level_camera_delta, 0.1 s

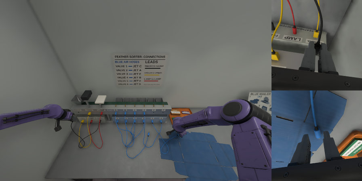R 361 745 374, 33 93 17, -47 1 88, 30. L -488 612 416, 0 93 36, -100 0 0, 13. Base. Head 0 38. Camera 787, 0 62 79, 100 0 0

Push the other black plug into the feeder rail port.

R500500500 L498502517502500500487 B500500500 E500500
